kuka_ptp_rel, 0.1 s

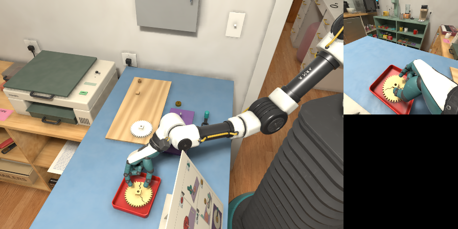R joints 35 -4 61 9 -50 31, 675 -136 56, 20 51 -84, 93 -36 0, 21, tips 16 22 124, 16 72 126, 7 43 68, -10 40 59, -22 40 53. Torso joints 441. Base. Camera 700 273 783, -22 -67 -71, -95 30 2

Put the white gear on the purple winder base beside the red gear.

PTP_REL {A1 -1.13, A2 2.65, A3 2.91, A4 3.31, A5 -1.58, A6 -0.19}
GRIP(21.2)
SET_thumb({thumb_x -0.4, thumb_y 1.5, thumb_z 0.1})
SET_middle({middle_x -1.0, middle_y 0.1, middle_z 1.5})
SET_ring({ring_x 0.0, ring_y 0.8, ring_z 3.8})
SET_little({little_x 0.3, little_y -1.0, little_z 4.5})
